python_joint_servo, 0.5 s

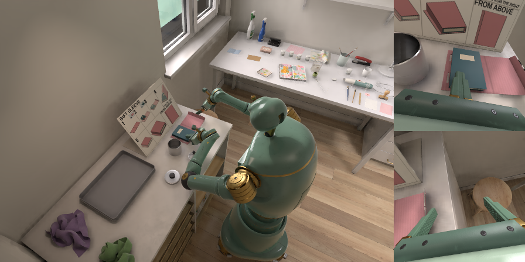R joints 52 31 -27 89 62 -92 -138, 675 -282 23, 58 8 -81, 15 -99 0, 110. L joints 66 9 -76 100 36 -112 -66, 587 -12 35, 82 3 -57, 4 -100 1, 0. Torso joints 221. Base. Camera -31 720 1187, 39 -53 -76, -80 -59 0
right.servo_j([0.916, 0.544, -0.465, 1.558, 1.077, -1.608, -2.406])
right.gripper.move(0.110)
left.servo_j([1.153, 0.159, -1.331, 1.738, 0.627, -1.951, -1.146])
left.gripper.move(0.000)
torso.move(0.221)
base.move(0.000, 0.000, 0.000)

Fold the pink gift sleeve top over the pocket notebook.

right.servo_j([0.930, 0.525, -0.430, 1.529, 1.215, -1.602, -2.373])
left.servo_j([1.151, 0.159, -1.338, 1.710, 0.645, -1.922, -1.158])
torso.move(0.220)
